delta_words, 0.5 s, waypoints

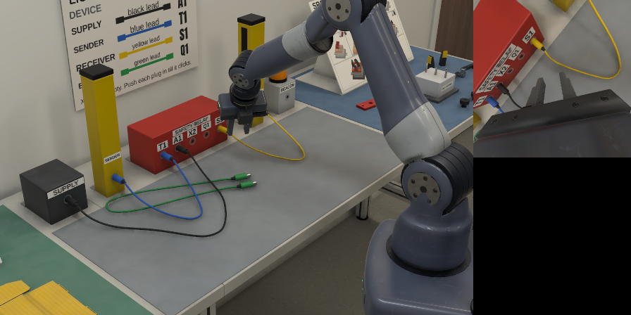R -1 766 1515, -10 89 44, 98 1 21, 31. Base. Camera 1660, 0 49 87, 100 1 0

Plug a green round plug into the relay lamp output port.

R right 3 down 3 near 46 cw 35 B500500500
